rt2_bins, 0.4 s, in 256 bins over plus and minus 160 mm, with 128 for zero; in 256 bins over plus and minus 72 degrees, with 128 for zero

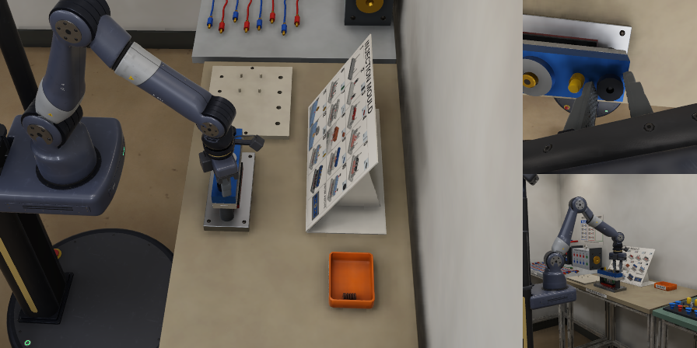R 471 -108 140, 0 0 -100, 41 -91 0, 34. Base. Camera 698 -1220 1523, -8 64 -77, 100 8 -4

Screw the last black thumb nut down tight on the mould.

0 129 129 127 128 128 213 176 128 128 128
